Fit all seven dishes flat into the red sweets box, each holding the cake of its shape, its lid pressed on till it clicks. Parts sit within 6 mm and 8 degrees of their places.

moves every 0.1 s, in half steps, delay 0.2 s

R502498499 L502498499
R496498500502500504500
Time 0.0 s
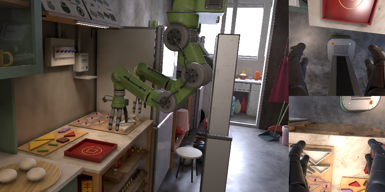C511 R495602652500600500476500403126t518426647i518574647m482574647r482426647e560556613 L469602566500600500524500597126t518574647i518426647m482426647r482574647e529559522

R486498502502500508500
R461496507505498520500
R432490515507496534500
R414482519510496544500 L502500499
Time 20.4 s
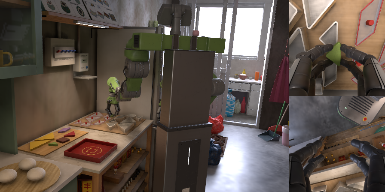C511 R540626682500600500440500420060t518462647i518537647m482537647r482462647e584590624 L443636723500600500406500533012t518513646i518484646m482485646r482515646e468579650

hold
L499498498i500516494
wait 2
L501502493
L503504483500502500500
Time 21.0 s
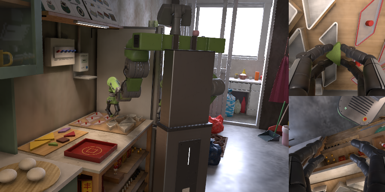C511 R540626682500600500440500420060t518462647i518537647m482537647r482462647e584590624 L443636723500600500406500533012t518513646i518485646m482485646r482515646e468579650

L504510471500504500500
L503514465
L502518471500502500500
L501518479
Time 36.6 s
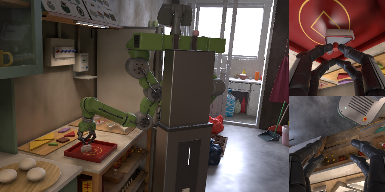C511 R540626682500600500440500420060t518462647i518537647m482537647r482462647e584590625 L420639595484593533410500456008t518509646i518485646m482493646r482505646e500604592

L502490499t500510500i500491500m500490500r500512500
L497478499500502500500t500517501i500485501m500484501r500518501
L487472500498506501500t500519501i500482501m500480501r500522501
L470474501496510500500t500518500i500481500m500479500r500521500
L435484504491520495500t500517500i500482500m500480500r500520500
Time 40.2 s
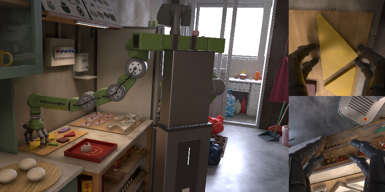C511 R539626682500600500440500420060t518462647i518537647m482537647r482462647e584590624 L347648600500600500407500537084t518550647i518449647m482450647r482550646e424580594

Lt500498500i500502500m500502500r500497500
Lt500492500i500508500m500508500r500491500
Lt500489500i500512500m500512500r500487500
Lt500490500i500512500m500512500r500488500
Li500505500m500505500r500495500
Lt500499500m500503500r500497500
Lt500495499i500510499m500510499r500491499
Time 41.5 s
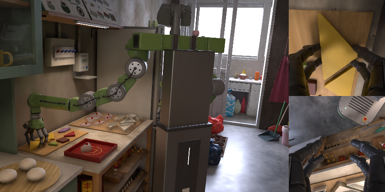C511 R539626682500600500440500420060t518462647i518537647m482537647r482462647e584590624 L347646600500600500407500537063t519540646i518460647m482460646r482539646e425580594

L553452541
L580468562
L595484575499498498500
L599492579
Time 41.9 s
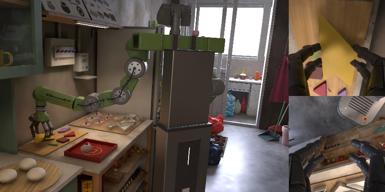C511 R539626682500600500440500420060t518462647i518537647m482537647r482462647e584590624 L355637606499600500407499537063t519540646i518460646m482460646r482539646e431582596

L602498580501498497500
L602500580
L600500581
L600498581
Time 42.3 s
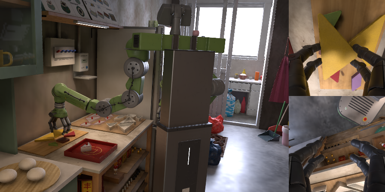C511 R539626682500600500440500420060t518462647i518537647m482537647r482462647e584590625 L377636623498600500407498535063t519540646i518460646m482460646r482539646e448590601

L602498580
L602498580501498497500
L602500580
L600500581
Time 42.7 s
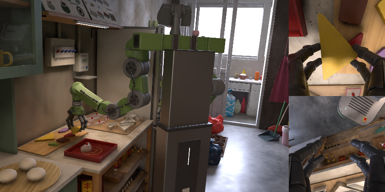C511 R539626682500600500440500420060t518462647i518537647m482537647r482462647e584590625 L398636641499600500406499535063t519540646i518460646m482460646r482539646e462594603

L600498581
L600498581
L601500578501498497500e526500517
L601498578e524494518
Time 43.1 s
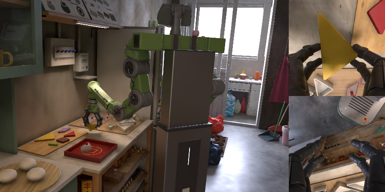C511 R539626682500600500440500420060t518462647i518537647m482537647r482462647e584590625 L420636658499600500406499535063t519540646i518460646m482460646r482539646e472596606

L602498580502498499500e521494526
L599498579
L596498576
L589498571
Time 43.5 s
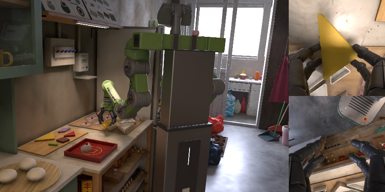C511 R539626682500600500440500420060t518462647i518537647m482537647r482462647e584590624 L439636673499600500406499533063t519540646i518460646m482460646r482539646e477596610

L564498551
L538498529
L516498510
hold
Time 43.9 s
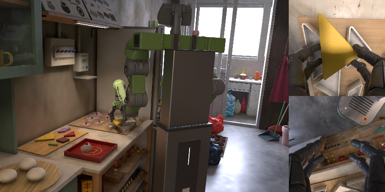C511 R540626682500600500440500420060t518462647i518537647m482537647r482462647e584590624 L457636688499600500406499533063t519540646i518460646m482460646r482539646e480596618

hold
hold
L502498499
hold
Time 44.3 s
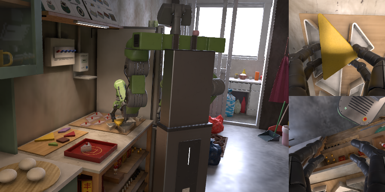C511 R540626682500600500440500420060t518462647i518537647m482537647r482462647e584590624 L459636689499600500406499533063t519540646i518460646m482460646r482539646e480596618

L506500499
L513504500
L526508503500498500500
L538512506
L540516505
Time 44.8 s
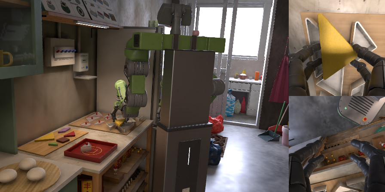C511 R540626682500600500440500420060t518462647i518537647m482537647r482462647e584590624 L461636690500600500406500533063t519540646i518460646m482460646r482539646e481596618

L532518502
L519514502
L507510501
hold
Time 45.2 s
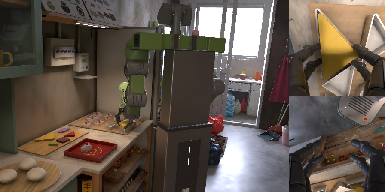C511 R540626682500600500440500420060t518462647i518537647m482537647r482462647e584590624 L469640691499600500405499532063t519540646i518460646m482460646r482539646e483598618

hold
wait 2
L498500496
L498502496
hold
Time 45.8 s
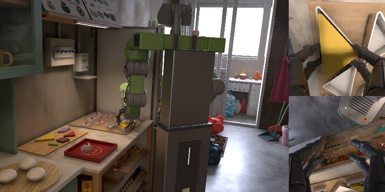C511 R540626682500600500440500420060t518462647i518537647m482537647r482462647e584590624 L469641691499600500405499532063t519540646i518460646m482460646r482538646e483599618

Li501517498m501516498r501483497
Li501517498m501516498r501483497
Li501517498m501516498r501483497
Lt500495499i501509499m501508499r501491499
Lt500501500i500501500m500501500r500500501
L499500498i500499500m500499500r500501500
Lt500502500i500499500m500499500r500502500
Lt500502500i500498500m500498500r500502500
L501498497t500503500i500498500m500498500r500503500
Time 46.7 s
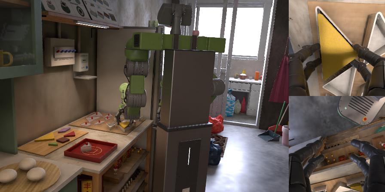C511 R540626682500600500440500420060t518462647i518537647m482537647r482462647e584590625 L469641691499600500405499532066t519541646i518458647m482458647r482539646e483599618

L495492494t500508500i500492500m500492500r500511500
L486480489r500514500
L462472476r500508500
L432470459
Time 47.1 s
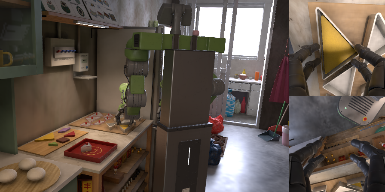C511 R540626682500600500440500420060t518462647i518537647m482537647r482462647e584590624 L468641691499600500405499532073t519545646i518455647m482455647r482543646e483599618

L412476449r500499500
L404486442497502499500
L399496441
L399500441
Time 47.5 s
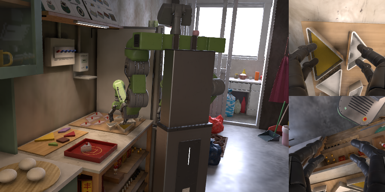C511 R540626682500600500440500420060t518462647i518537647m482537647r482462647e584590624 L455635683500600501405500532083t519550646i518450647m482450647r482551646e480596614

L399500441501502502500
L401498441
L398498440499502503500
L399498441
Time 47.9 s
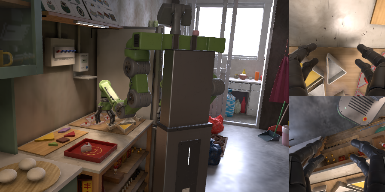C511 R539626682500600500440500420060t518462647i518537647m482537647r482462647e584590624 L433635671501600500406501534084t519550646i518450647m482450647r482551646e474595610

L399500441
L399500441499502503500
L399498441
L401498441
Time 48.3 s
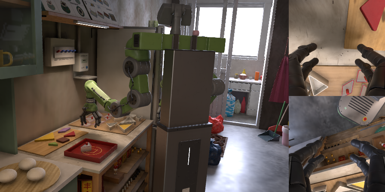C511 R539626682500600500440500420060t518462647i518537647m482537647r482462647e584590624 L411635658501600500406500535084t519550646i518450647m482450647r482551646e466593609

L401498441
L399496441501502502500
L399496441
L399498441499502503500
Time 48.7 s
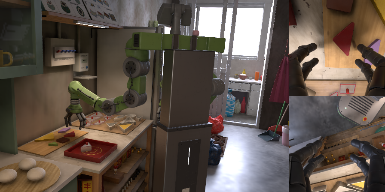C511 R539626682500600500440500420060t518462647i518537647m482537647r482462647e584590624 L388635645500600500407501535084t519550646i518450647m482450647r482551646e454590609

L403498444
L406496447
L424496456
L453496471
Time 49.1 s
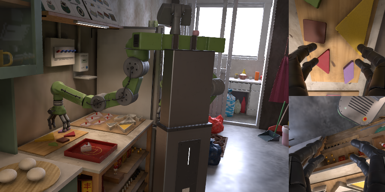C511 R539626682500600500440500420060t518462647i518537647m482537647r482462647e584590624 L366635633501600500407501537084t519550646i518450647m482450647r482551646e438583607

L478496486
hold
L503496501501502502500
L503498501
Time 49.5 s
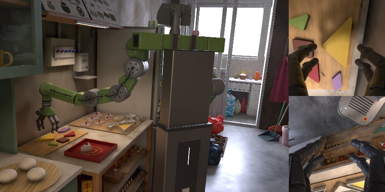C511 R539626682500600500440500420060t518462647i518537647m482537647r482462647e584590624 L354635626501600500407501537084t519550646i518450647m482450647r482551646e428577606

hold
L502504499
L503514501
L503530501
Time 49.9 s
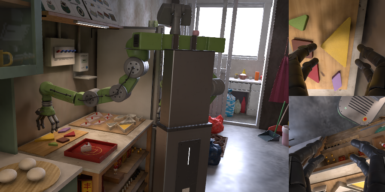C511 R539626682500600500440500420060t518462647i518537647m482537647r482462647e584590624 L354635626500600500407500538084t519550646i518450647m482450647r482551646e428577606

L503548501
L503552501
L503538501
L504520498
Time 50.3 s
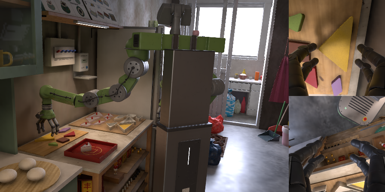C511 R539626682500600500440500420060t518462647i518537647m482537647r482462647e584590624 L354642626500600500407500538084t519550646i518450647m482450647r482551646e428579606

hold
hold
hold
hold
